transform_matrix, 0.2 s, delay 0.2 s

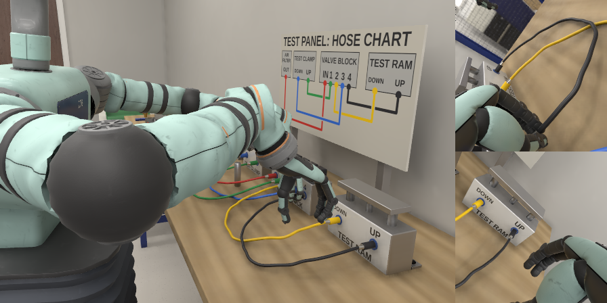R 506 -189 142, 0 0 -100, 100 8 0, 44, tips 13 11 104, 20 68 105, 6 68 105. L 568 109 47, 10 2 -99, -25 97 0, 2, tips 13 -32 104, 18 -44 105, 5 -48 105. Base. Camera 334 -733 411, 9 96 -27, 100 -9 0
right matrix: -0.079 0.997 -0.001 0.506 0.997 0.079 0.001 -0.189 0.001 -0.001 -1.000 0.142; gripper: 0.044; thumb: 0.013 0.011 0.104; index: 0.020 0.068 0.105; middle: 0.006 0.068 0.105
left matrix: -0.964 -0.249 0.098 0.568 -0.248 0.969 0.021 0.109 -0.100 -0.004 -0.995 0.047; gripper: 0.002; thumb: 0.013 -0.032 0.104; index: 0.018 -0.044 0.105; middle: 0.005 -0.048 0.105
base: 0.000 0.000 0.000

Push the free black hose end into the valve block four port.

right matrix: -0.079 0.997 -0.002 0.507 0.997 0.079 0.000 -0.189 0.000 -0.002 -1.000 0.142
left matrix: -0.963 -0.250 0.100 0.587 -0.249 0.968 0.022 0.113 -0.102 -0.003 -0.995 0.047; gripper: 0.000; thumb: 0.016 -0.054 0.094; index: 0.016 -0.032 0.100; middle: 0.004 -0.036 0.099
